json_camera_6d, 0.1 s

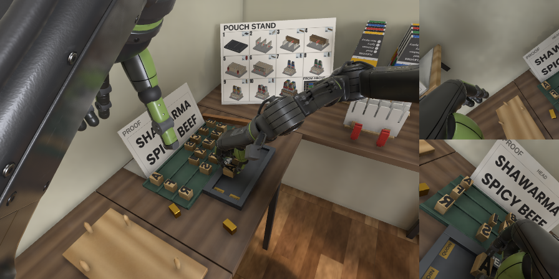R 55 74 641, 3 75 66, -85 -33 41, 13, tips 15 28 124, 15 68 125, 6 45 63, -10 42 56, -22 42 51. L -93 -17 283, 7 77 64, 85 29 -44, 96, tips 15 12 123, 21 -106 124, 4 -106 125, -13 -107 122, -28 -104 102. Base. Camera 514, -7 -77 -64
{"right": {"position": [0.055, 0.074, 0.641], "rotation": [-0.523, 0.573, -0.631, -0.852, -0.328, 0.408], "gripper": 0.013, "thumb": [0.015, 0.028, 0.124], "index": [0.015, 0.068, 0.125], "middle": [0.006, 0.045, 0.063], "ring": [-0.010, 0.042, 0.056], "little": [-0.022, 0.042, 0.051]}, "left": {"position": [-0.093, -0.017, 0.283], "rotation": [0.524, -0.571, 0.631, 0.849, 0.291, -0.441], "gripper": 0.096, "thumb": [0.015, 0.012, 0.123], "index": [0.021, -0.106, 0.124], "middle": [0.004, -0.106, 0.125], "ring": [-0.013, -0.107, 0.122], "little": [-0.028, -0.104, 0.102]}, "base": [0.000, 0.000, 0.000]}

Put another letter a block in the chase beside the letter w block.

{"right": {"position": [0.056, 0.077, 0.649], "rotation": [-0.523, 0.572, -0.632, -0.852, -0.330, 0.407], "gripper": 0.000, "thumb": [0.016, 0.043, 0.119], "index": [0.017, 0.052, 0.121], "middle": [0.006, 0.045, 0.063], "ring": [-0.011, 0.043, 0.056], "little": [-0.021, 0.041, 0.052]}, "left": {"position": [-0.093, -0.017, 0.283], "rotation": [0.524, -0.572, 0.631, 0.849, 0.291, -0.441], "gripper": 0.096, "thumb": [0.015, 0.012, 0.123], "index": [0.021, -0.106, 0.124], "middle": [0.004, -0.106, 0.125], "ring": [-0.013, -0.107, 0.122], "little": [-0.028, -0.104, 0.102]}, "base": [0.000, 0.000, 0.000]}
